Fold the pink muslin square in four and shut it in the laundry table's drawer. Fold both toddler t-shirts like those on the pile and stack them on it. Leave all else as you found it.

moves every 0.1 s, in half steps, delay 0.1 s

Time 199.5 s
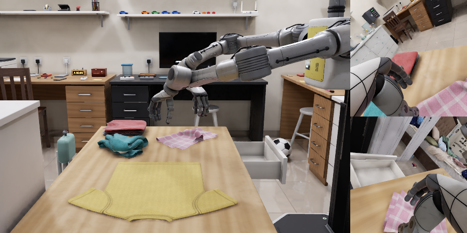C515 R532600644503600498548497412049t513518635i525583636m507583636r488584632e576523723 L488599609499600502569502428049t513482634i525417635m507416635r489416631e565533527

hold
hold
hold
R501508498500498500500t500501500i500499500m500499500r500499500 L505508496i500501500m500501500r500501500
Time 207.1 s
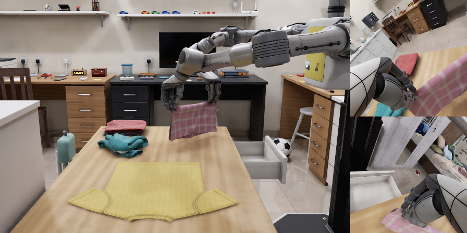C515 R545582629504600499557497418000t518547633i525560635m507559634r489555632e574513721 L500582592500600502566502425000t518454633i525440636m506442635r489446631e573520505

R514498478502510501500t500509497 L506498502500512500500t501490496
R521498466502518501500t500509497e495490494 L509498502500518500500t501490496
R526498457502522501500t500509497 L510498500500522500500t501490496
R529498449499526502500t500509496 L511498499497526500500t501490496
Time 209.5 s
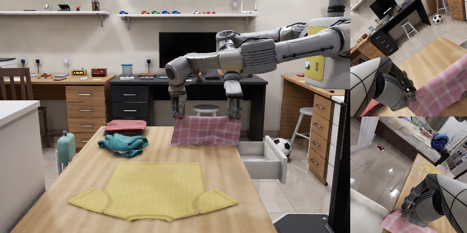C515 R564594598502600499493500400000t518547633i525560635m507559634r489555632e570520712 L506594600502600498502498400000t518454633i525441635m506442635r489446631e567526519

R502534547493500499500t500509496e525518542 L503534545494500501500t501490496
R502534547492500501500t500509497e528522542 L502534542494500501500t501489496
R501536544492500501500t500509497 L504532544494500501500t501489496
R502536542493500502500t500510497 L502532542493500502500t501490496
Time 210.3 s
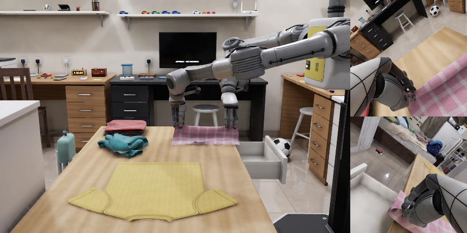C515 R564609617501599488493489401000t518546633i525560635m507559634r489555632e583530730 L506609618502599489502489401000t518454633i525441635m506442635r489446631e563534538

R503524538490500500500t500510497 L502524537493500499500t501490496
R503520532490500500500t500510497 L503520532493500499500t501490496
R502516527492502501500t500509496 L503514528493500502500t501490496
R504514521492500501500t500509496i499491497m500497499 L504510524493500502500t501490496
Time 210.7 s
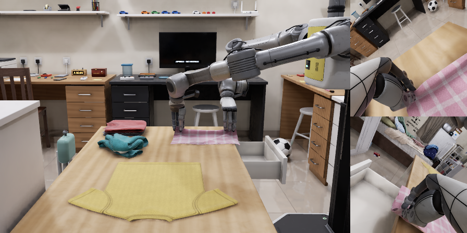C515 R564615625501598481493481402000t518547633i525560635m507559634r489555632e588531736 L506615626502598483502483402000t518454633i525441635m506442635r489446631e562536550

R504512521492500501500t500509496 L504508521493500502500t501490496
R504510518493500499500t500510497 L504506518494500501500t501489496
R502508514494500501500t501510497 L503504515494500501500t501490496
R501502508t501510496 L502502507t501490496
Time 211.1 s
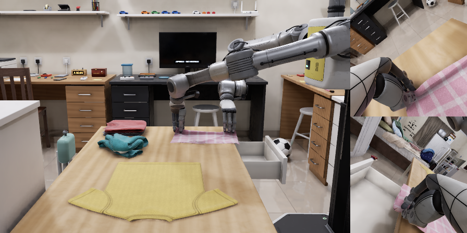C515 R565618629500597475493475403000t518546633i526559635m507558635r489555632e592531740 L507618631502598478502478402000t518454633i525441635m506442635r489446631e562537558

R503500502t501510496r500499500 L503500502t501490496
R502498497498500499500t501510496 Lt501489496
Rt501510496 Lt501489496
R502498497500500500500t501510496 Lt501490496
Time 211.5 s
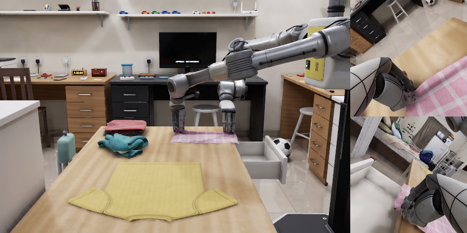C515 R564618631500596473493473404000t518547633i526559635m507559635r489554632e592531740 L507618632502597476502476403000t518454633i525441635m506442635r489446631e562537560

Rt501510496 Lt501490496
Rt501510496 Lt501490496
R504498501t500508497i498493497r500501500 L503498500t500492497i498507497m500502498r500499500
R503498502t500503499i499496498m500499499r500503500 L503496502t500497499i499504498m500500499r500497500
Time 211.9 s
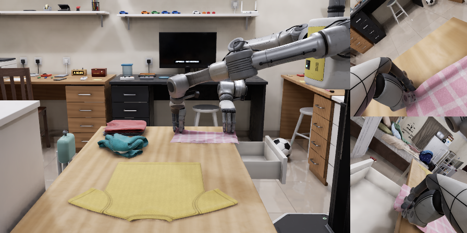C515 R564618631500596473493473404000t518546633i526559635m507559635r489554632e592530740 L507618632502597476502476403000t518454633i525441635m506442635r489446631e562537560

R504496505t499494501i499502500m500504501r500509500 L504494505t499506501i499498500m500495500r500492500
R504496508t498491501i500504500m500505500r500509500 L502492507t498509502i500496500m501495501r500491500
R504494508t498491501i499504500 L502492507t498509502m501495501
R502492507m500502500r500503500 L502492507t499506501i500496501r500496500
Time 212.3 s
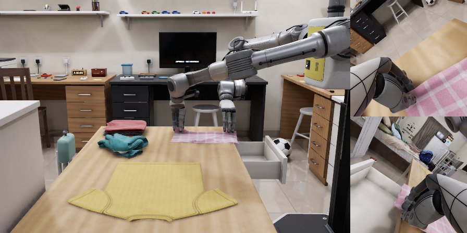C515 R565618633500596473493473404006t517540634i525562635m507562635r489562632e592529741 L507617634502597477502477403006t517460634i525438635m506438635r489438631e562537561

R504486505t499497500i500503500m500502500r500503500 L502488507i500497500m500497500r500497500
R505480504 L504478505t500502500i500497500
R505470504t499496500i500504500m500504500r500504500 L505466504m500498500r500498500
R505458504 L503456502t500502500i500498500e493474502
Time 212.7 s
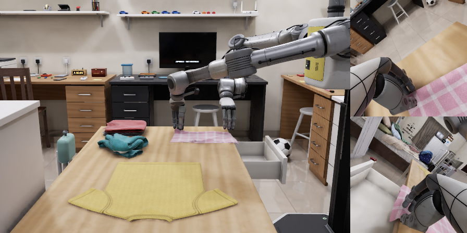C515 R565614634500596473493473404013t516536634i525565635m507565635r489566632e593526742 L507614636502597477502477403014t516464635i525434635m507435635r489434631e562535562

R502452504t499496500i500503500m500504500r500504500 L500452503t500503500i500498500m500497500r500497500e494470505
R500450503i500503500 L502450501i500498500
R502456501t499497500i500504500m500504500r500504500 L503456502i500498500
R503464500 L504466501t500501500m500499500r500499500
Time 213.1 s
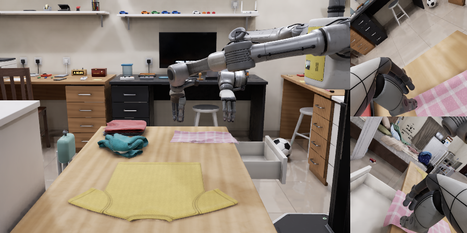C515 R565605636500596473493473404021t515532634i525569635m507569635r489570632e593516743 L507605637501597477502477403019t516467635i525432635m507432635r489431631e561529561

R503476500500502500500t499497500i500503500m500504500r500503500 L504476498500498500500t500502500i500498500m500497500r500497500
R501484498501506498500 L506484495502496501500i500498500
R501490496501512498500t499496500i500503500m500503500r500503500 L512490491503492502500t500503500i500498500
R498492493503518500500t500498500 L518492484506490505500i500498500
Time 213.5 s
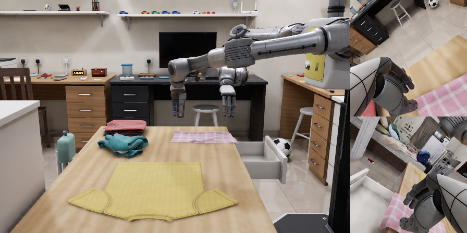C515 R564600636500596473490473404028t515529634i525573635m507573635r489573632e594513745 L507600637501597477504477403023t515469635i525430635m507429635r489428631e560526559

R495494496504524498500t499496500i500503500m500503500r500504500 L523494477509486507500t500503500i500498500m500498500r500498500
R494494498504530498500t500498500r500502500 L530494475511482509500i500498500
R491494498506534499500t499496500i500503500m500503500r500503500 L534496473513480510500t500502500i500498500m500497500r500497500e506496431
R491494498506538499500t500499500 L535498471515478509500i500498500e510502429
